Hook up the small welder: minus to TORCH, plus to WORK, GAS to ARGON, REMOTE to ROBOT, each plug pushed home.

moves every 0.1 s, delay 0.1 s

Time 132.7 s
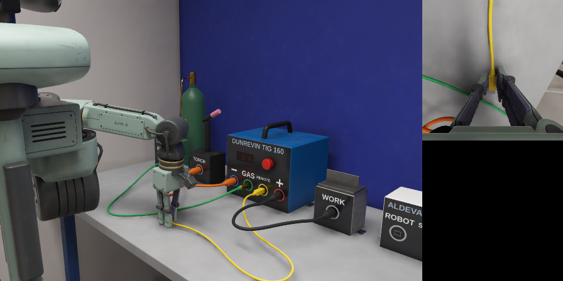C513 R472602481493600505436500423016e388532494

hold
hold
hold
hold
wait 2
R500494500e499494497
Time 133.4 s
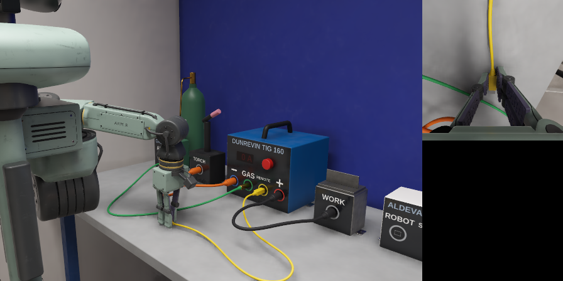C513 R472602481493600505436500423015e388532494

R501484500e499490496
R505472498500502500500e503487497
R512465495500505500500e511484500
R526473488500511500500
R539485481500516500500
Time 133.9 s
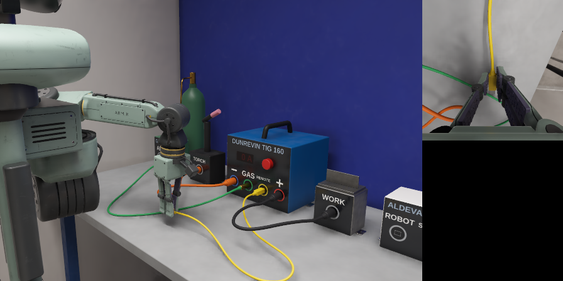C513 R475590480494600506433500426015e393526494

R547494479500519500500
R548498480500519500500
R548498479500520499500
R548498478500520499500
R548498477500520499500e558513508
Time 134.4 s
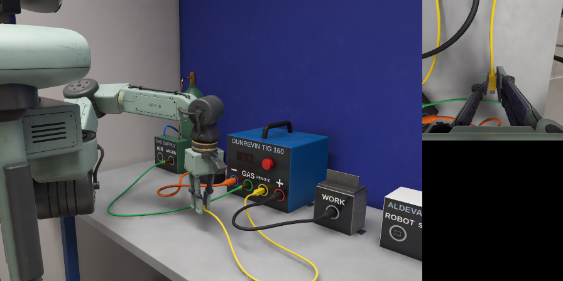C513 R500587469496600508412500453015e423524502

R548498478501519499500e557516505
R548498479500519499500e555510499
R548497479500519499500e552503494
R547498478500519498500e549503490
R548499477500520498500e548504487
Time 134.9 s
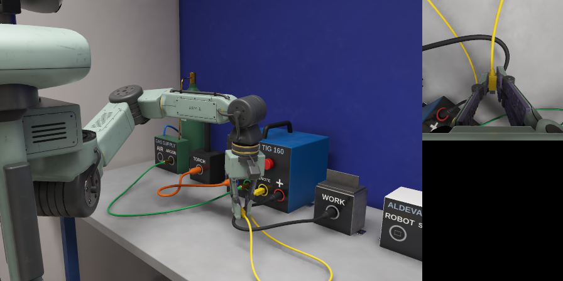C513 R525586458499600509401500486015e452529501

R548500477500520499500e546505484
R548499478500519499500e545505482
R547499478500519498500e542505481
R547499479500519498500e540505479
R548500478500520498500e539506476
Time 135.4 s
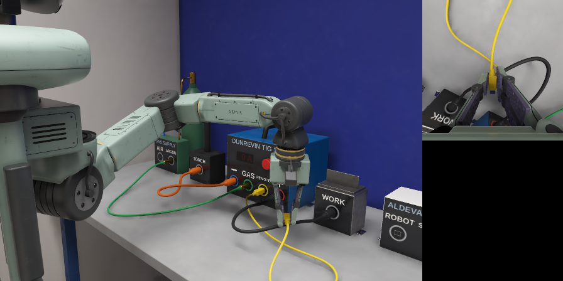C513 R550586446503600508402501522015e476531491

R548501479500520498500e538507474
R548500478500520498500e537507472
R547500479500519499500e535507470
R548500479500519499500e534507466
R547501480500518498500e532507465
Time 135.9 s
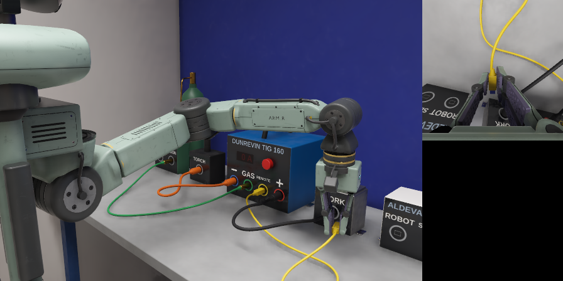C513 R575586435506600506416501555015e496535475

R543505486500516498500e526508468
R539508493500513498500
R531512504500507498500
R522512513
R514509515500500499500
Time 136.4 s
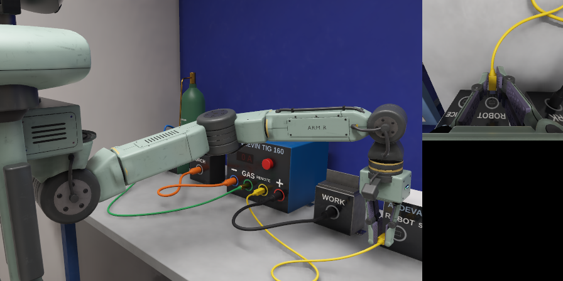C513 R595589431508600504430503571015e507540462

R509503513
R505500507
hold
hold
hold
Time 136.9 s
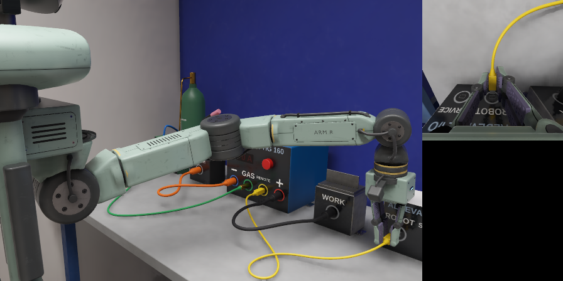C513 R598591435509599505430503571015e508541461

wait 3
R501500500
R502501501501500500500
R503501502
R503501503
R504500504
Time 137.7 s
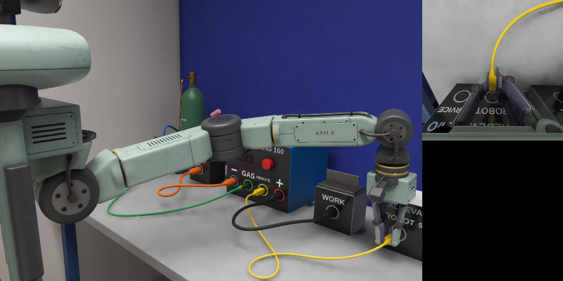C513 R599591436509599505430502571015e508541460

R504500504
R504500503
R504500504
R504500504
R504500504
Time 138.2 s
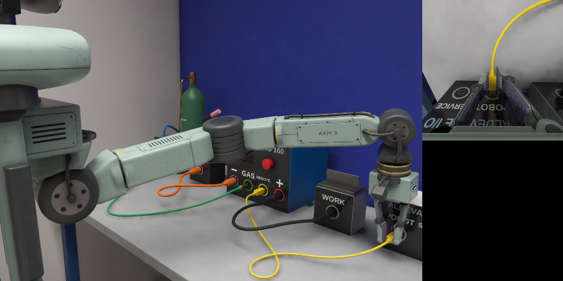C513 R601591438509599505430502571015e509542458

R504500503
R504500504
R505500505
R505500505
R506500506
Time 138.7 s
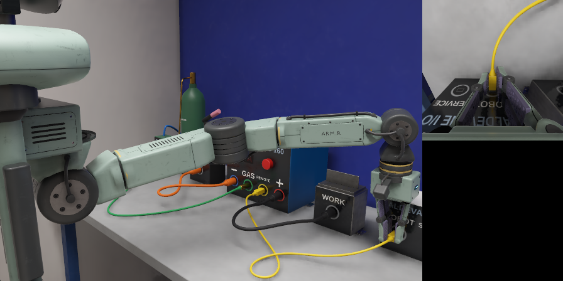C513 R602591439508600505430502571015e510542456

R507500506
R507500507
R507500506
R507500507
R501501500500500500500
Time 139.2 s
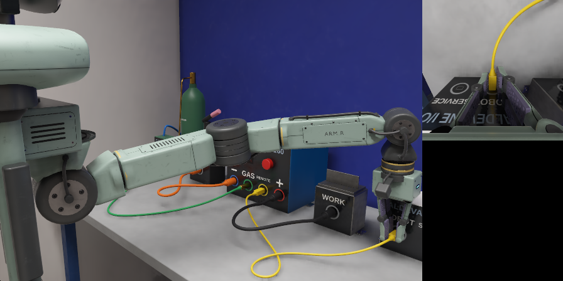C513 R603591440507600504430502571015e511543454

R500501500501500498500
hold
hold
R501500501
hold
hold
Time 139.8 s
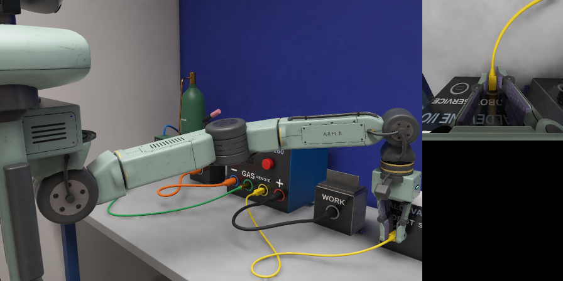C513 R603591440508600505430502571015e511543456

R500500500500500499500
hold
R499499499
hold
hold
R500499499500500500520
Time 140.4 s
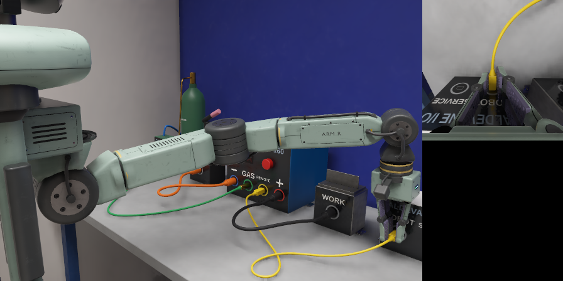C513 R603591440509599505430503571015e510543457

R500499500
hold
hold
hold
hold
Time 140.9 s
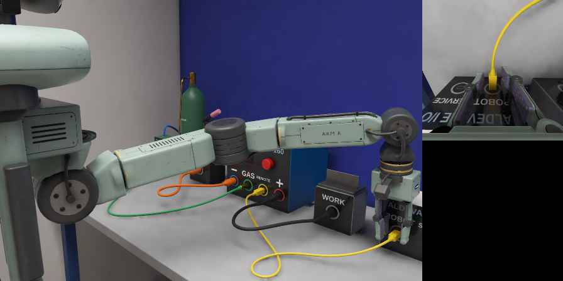C513 R603591440509599505430503571035e510543456

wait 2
R500498500
R498493498
R495485495
R492475492
R488468488
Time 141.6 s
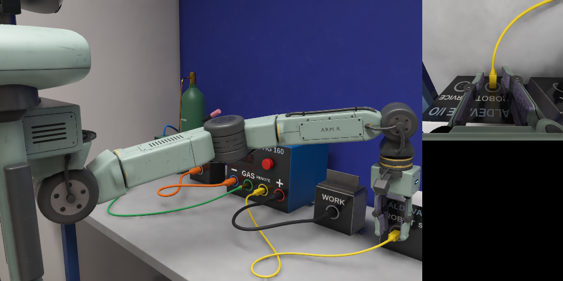C513 R601585438510599506430503571035e509540457

R482466482e492480505
R477468478e491479507
R474471476e490482508
R474475476e491485507
R478481479
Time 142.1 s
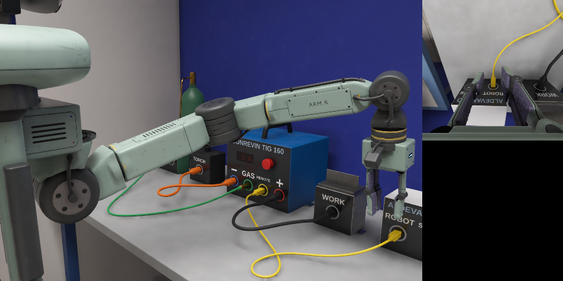C513 R590569427510599506430503571035e504530461

R483484484
R488490489
R493494494
hold
hold
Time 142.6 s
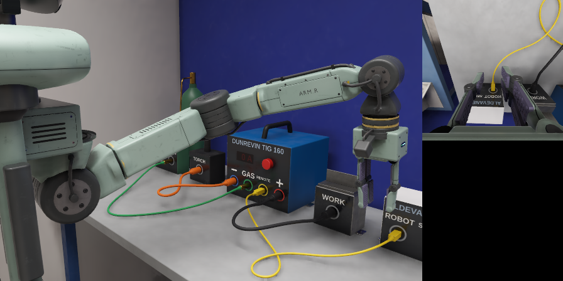C513 R584564422510599506430503571035e503528462

hold
hold
hold
hold
hold
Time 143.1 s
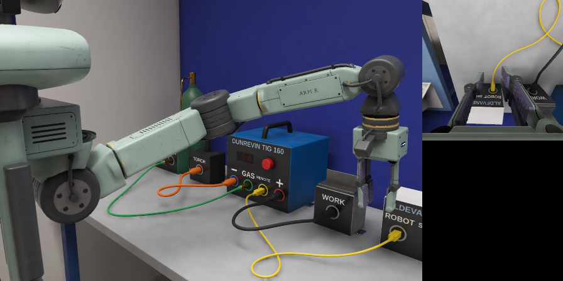C513 R585564422509599505430503571035e503528461

hold
hold
hold
hold
hold
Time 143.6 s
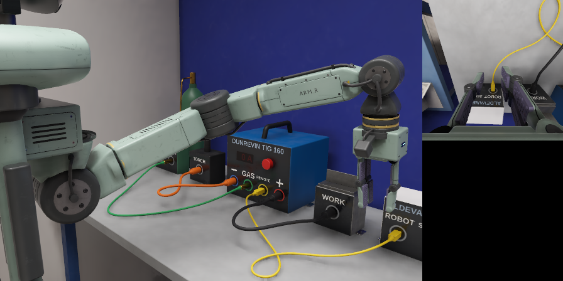C513 R585564422509599505430503571035e503528461

done
